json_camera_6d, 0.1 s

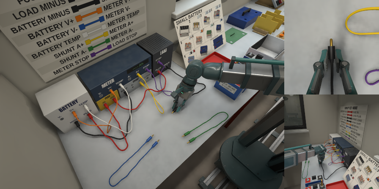R 180 68 791, -21 78 59, -70 -54 47, 14. Base. Camera 700, -6 -60 -80
{"arm": {"position": [0.180, 0.068, 0.791], "rotation": [-0.686, 0.313, -0.656, -0.696, -0.545, 0.468], "gripper": 0.014}, "base": [0.000, 0.000, 0.000]}

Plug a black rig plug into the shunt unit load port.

{"arm": {"position": [0.180, 0.059, 0.778], "rotation": [-0.698, 0.305, -0.648, -0.683, -0.555, 0.475], "gripper": 0.000}, "base": [0.000, 0.000, 0.000]}
